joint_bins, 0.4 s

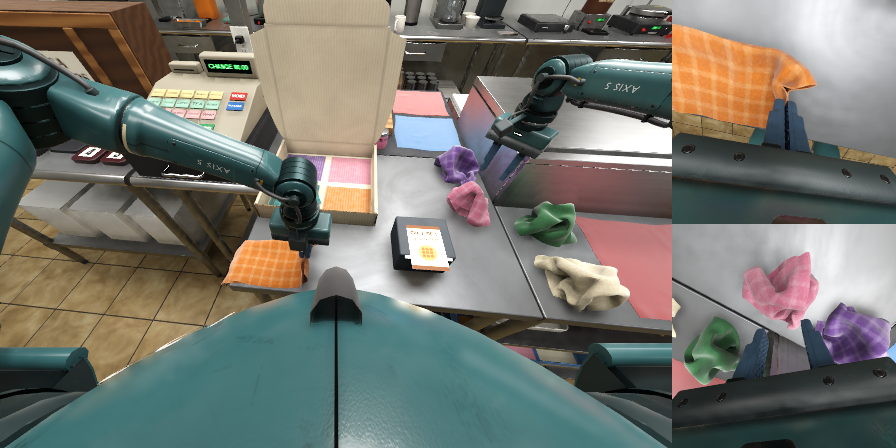R joints 106 47 -121 65 -72 78 -117, 560 -401 134, 0 0 -100, 77 63 0, 40. L joints 102 22 -120 113 -90 65 84, 368 71 55, 1 5 -100, -10 -99 -5, 2. Torso joints 434. Base. Head 0 52. Camera 104 0 495, 62 0 -79, 0 -100 0

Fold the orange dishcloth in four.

128 128 128 128 128 128 128 93 138 157 132 141 136 127 109 6 128 128 128 128 128 128
